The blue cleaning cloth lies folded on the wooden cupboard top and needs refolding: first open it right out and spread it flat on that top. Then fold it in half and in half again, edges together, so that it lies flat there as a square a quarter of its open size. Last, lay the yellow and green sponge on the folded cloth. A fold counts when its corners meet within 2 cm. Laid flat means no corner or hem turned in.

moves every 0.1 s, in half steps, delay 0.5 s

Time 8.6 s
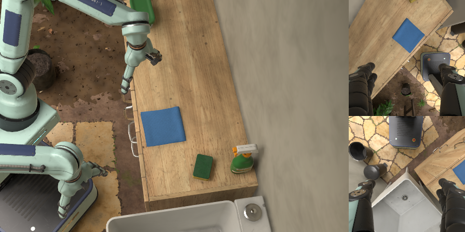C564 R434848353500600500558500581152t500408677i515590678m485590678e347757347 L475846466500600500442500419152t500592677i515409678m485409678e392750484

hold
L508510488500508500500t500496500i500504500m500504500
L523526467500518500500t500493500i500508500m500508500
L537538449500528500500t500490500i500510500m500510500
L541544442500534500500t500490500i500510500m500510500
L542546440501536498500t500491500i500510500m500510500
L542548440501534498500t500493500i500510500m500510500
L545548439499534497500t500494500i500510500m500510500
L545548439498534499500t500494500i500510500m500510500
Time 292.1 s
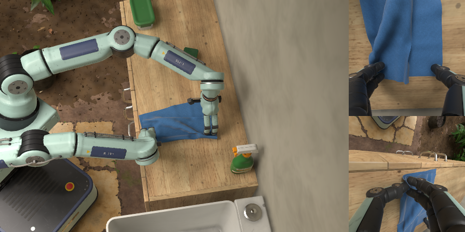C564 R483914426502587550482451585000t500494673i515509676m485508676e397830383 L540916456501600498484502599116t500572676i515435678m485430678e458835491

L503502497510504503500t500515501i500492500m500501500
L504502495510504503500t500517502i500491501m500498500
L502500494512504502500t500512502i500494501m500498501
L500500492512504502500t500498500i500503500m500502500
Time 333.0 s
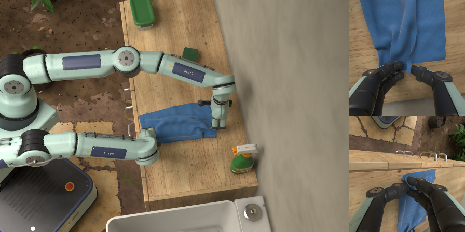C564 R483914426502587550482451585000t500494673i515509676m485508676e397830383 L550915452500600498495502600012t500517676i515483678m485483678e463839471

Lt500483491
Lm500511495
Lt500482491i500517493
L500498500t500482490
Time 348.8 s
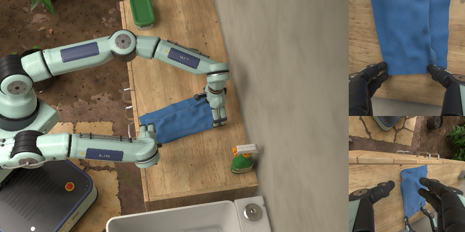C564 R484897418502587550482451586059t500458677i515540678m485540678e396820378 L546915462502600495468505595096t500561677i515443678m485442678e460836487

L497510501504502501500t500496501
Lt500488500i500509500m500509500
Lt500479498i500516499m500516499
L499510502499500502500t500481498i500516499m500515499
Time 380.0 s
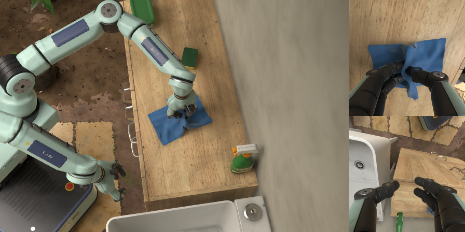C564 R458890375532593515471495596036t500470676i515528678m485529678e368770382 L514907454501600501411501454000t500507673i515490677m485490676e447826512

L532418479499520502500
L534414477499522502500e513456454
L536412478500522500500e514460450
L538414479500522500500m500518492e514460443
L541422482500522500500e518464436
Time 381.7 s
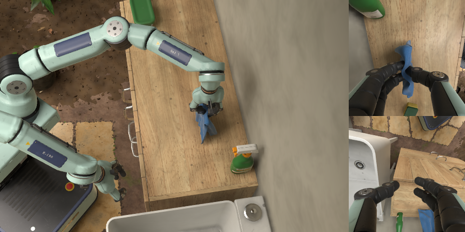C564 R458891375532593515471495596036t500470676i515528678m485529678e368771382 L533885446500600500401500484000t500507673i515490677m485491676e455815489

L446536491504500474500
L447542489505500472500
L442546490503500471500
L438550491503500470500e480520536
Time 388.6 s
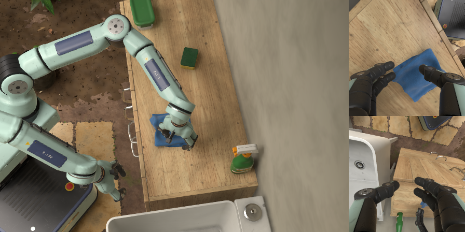C564 R458891375532593515471495596036t500470676i515528678m485529678e368770382 L509905425497600502409497541059t500542677i515460678m485460678e456821492

L501524498
L500522500
L500520500e504520499
L500512500
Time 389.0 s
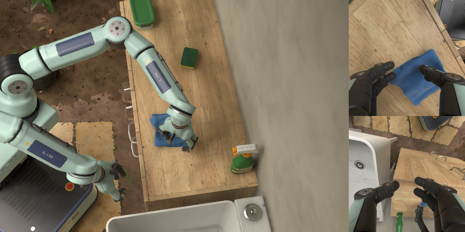C564 R458891375532593515471495596036t500470676i515528678m485529678e368770382 L510910425496600502409496541059t500542677i515460678m485460678e457824491

L500504500
hold
hold
L500502500m500499500
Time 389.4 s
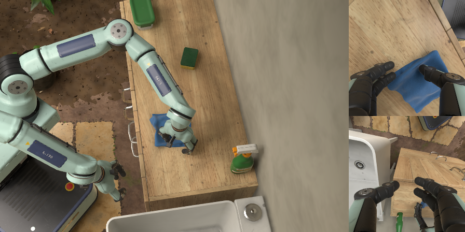C564 R458890375532593515471495596036t500470676i515528678m485529678e368770382 L510915425496600502409496541059t500542677i515460678m485460678e457827491

L497502501t500501500i500499500m500497500
L496502501500496500500t500502500i500498500m500496500
L496502499500494500500
L496502499500492500500t500503500i500497500m500495501
L494502498500492500500t500502500i500498500m500496501
L494502500500492500500t500505500i500496500m500493501
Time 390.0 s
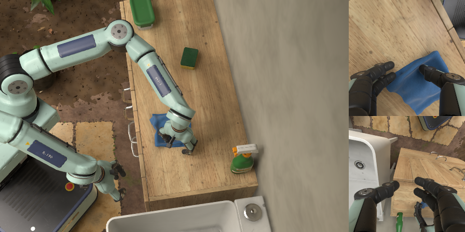C564 R458891375532593515471495596036t500470676i515528678m485529678e368770382 L510915425497600501409496542059t500542677i515460678m485461678e457828492

L494504500500494500500t500502500i500498500m500496500
L494504500500494500500t500504500i500496500m500493500
L496502501499494502500t500504500i500496500m500492500
L498502499t500504500
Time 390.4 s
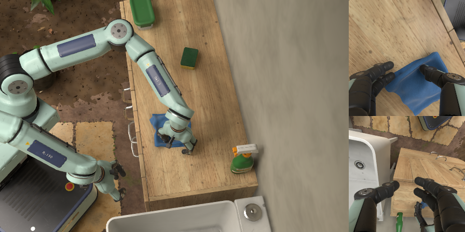C564 R458891375532593515471495596036t500470676i515528678m485529678e368770382 L509915425497600501407497537064t500544677i515457678m485457678e457827492

Lt500503500
Lt500501500
Lm500497501
hold
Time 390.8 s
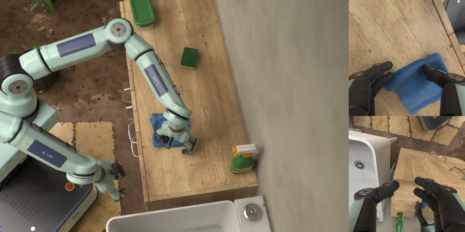C564 R458890375532593515471495596036t500470676i515528678m485529678e368770382 L507915425498600501406498533071t500547677i515454678m485452678e457827493

Lm500498501
hold
L499494502t500501500i500499500
L499478502
L500458500m500499500
L499444497m500502500e494468500
L500438500e494468498
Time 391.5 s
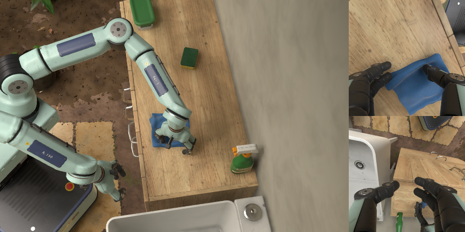C564 R458890375532593515471495596036t500470676i515528678m485529678e368770382 L507915424498600501405497532077t500550677i515452678m485449678e457827493

L500438500e492464498
L500452500m500502499e495472496
L499476497
hold
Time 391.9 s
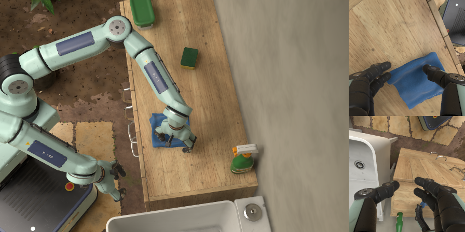C564 R458890375532593515471495596036t500470676i515528678m485529678e368770382 L507908424497600501405497532079t500551677i515451678m485448679e456823493

hold
L500500500
R502500501502500501500t500498500i500502500m500502500 L497498501500502500500t500501500i500498500m500498500
R516506503506496500500t500494500i500506500m500505500 L491500508501514498500t500505500i500494500m500495500
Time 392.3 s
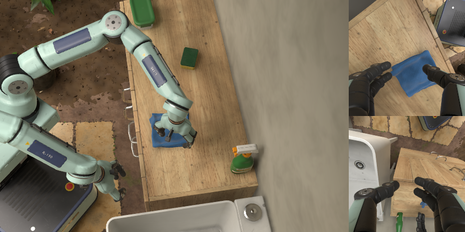C564 R458890375532593515471495596036t500470676i515528678m485529678e368770382 L507898425497600501405497532077t500551677i515451678m485451678e455817493

R533514508510492501500t500491500i500509500m500509500 L483500515501528498500t500506500i500494500m500494500
R541520511514490502500t500490500i500510500m500510500 L477500520500536500500
R542518513515490500500 L477500520500536500500
R540518513515488498500 L478500518500536500500e486494525
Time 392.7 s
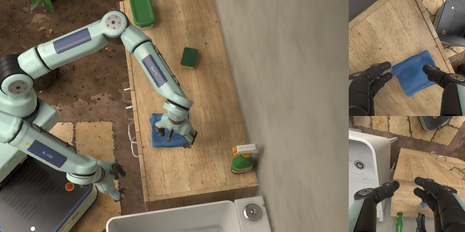C564 R459890375532593515471494596037t500470676i515529678m485529678e368771381 L507898425497600501406497533078t500551677i515451678m485451678e455817493

R540518513515488498500t500499500 L478498518498536499500
R541518511516490501500 L477500520497536501500
R543518511516490501500 L477500520500536500500
R541518511515490500500 L477498520500536500500
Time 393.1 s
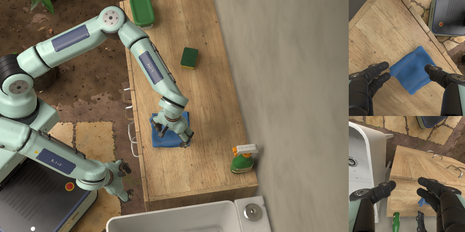C564 R466894378530592525466486593057t500459676i515539678m485539678e375777375 L503898428498600502416498554088t500556677i515445678m485445678e452814498

R540518513515490498500 L478498518500538500500e485492522
R542518513515490498500 L477500520500538500500e486498523
R544518514515490500500 L478500518500536500500e485492522
R543518511515490500500 L478500518500536500500e483488522
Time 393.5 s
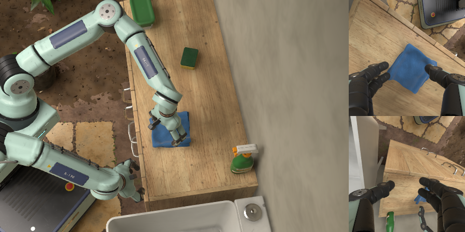C564 R475898380527589537458476588060t500458676i515540678m485540678e383787367 L498898433499600501433499574089t500557677i515445678m485445678e448812503

R541518511515490498500 L477500520500536500500
R539518510515490498500 L478500518500534500500
R536518511515490500500 L480498517499530502500
R525512508 L486498510499520502500
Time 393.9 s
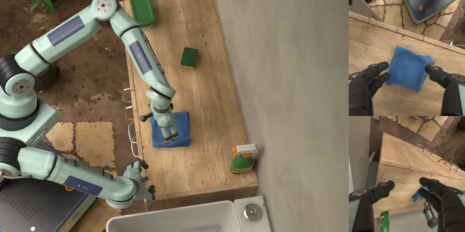C564 R484901384523585548452467581060t500458676i515540678m485540678e390800361 L494898436500600501456499590089t500557677i515445678m485445678e445810508

R510506501504498499500
R502498501 L497500501500502500500
hold
hold
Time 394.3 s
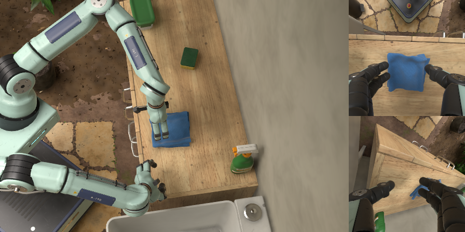C564 R492905386518580558446459573060t500458676i515540678m485540678e396819356 L489898440500600501479499598089t500557677i515445678m485445678e441808512

L506500514495510490500
L512500527491520481500e463506549
L514500536489524476500
L516500535488524477500
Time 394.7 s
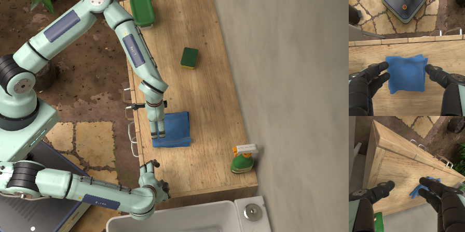C564 R493906387518578560445458572060t500458676i515540678m485540678e397823355 L488898441500600501483499599089t500557677i515445678m485445678e441807513

L516500535488524477500
L514500534489524476500
L514502536489524476500
L516502535489524476500e445532556
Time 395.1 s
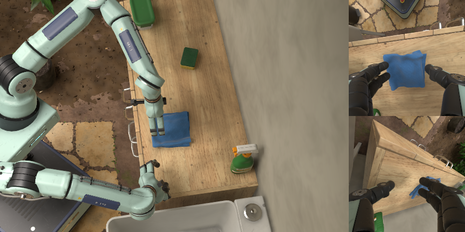C564 R493906387518578560445458572060t500458676i515540678m485540678e397824355 L491898445511599495495506600089t500557677i515445678m485445678e435808520

L516502535489524476500e445540554
L516502535489524476500e444544552
L516502535489524476500
L516504535489524476500
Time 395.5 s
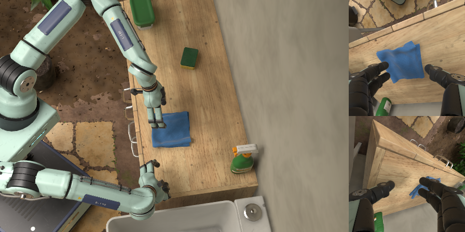C564 R493906387518578560445458572060t500458676i515540678m485540678e397823355 L494898452526595484515513598089t500557677i515445678m485445678e424811532

L517506533488524477500
L516508530488524477500
L518510531489524476500
L518512529489524476500e457576524
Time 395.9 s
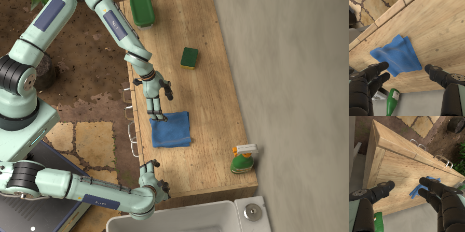C564 R493906387518578560445458572060t500458676i515540678m485540678e397823355 L498898459537588471534516592089t500557677i515445678m485445678e412819543

L519516527489524476500
L517518524489524476500
L517518524489524476500
L518522522489524476500
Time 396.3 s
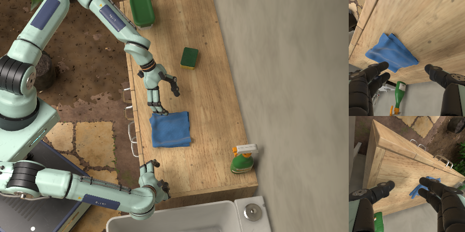C564 R493906387518578560445458572060t500458676i515540678m485540678e397823355 L502900465545578457553516583089t500557677i515445678m485445678e402831550

L519526521489524476500
L519528519489524476500
L520528517490524478500
L517526514492522479500
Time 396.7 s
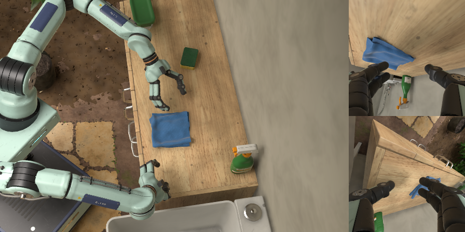C564 R493906387518578559445458572060t500458676i515540678m485540678e397824355 L506903471548566442569511571089t500557677i515445678m485445678e395849553

L510516507494512486500
hold
hold
hold
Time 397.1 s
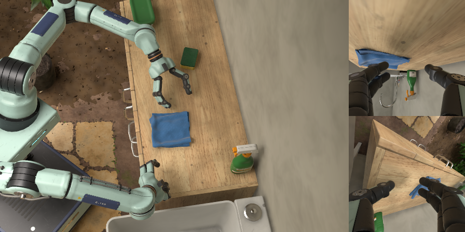C564 R493906387518578559445458572060t500458676i515540678m485540678e397824355 L510908474547553429582504557089t500557677i515445678m485445678e393868550

hold
L497492497502494513500t500496500i500504500m500504500
L495484494507486525500t500493500i500507500m500507500
L494478492509482532500t500490500i500510500m500510500
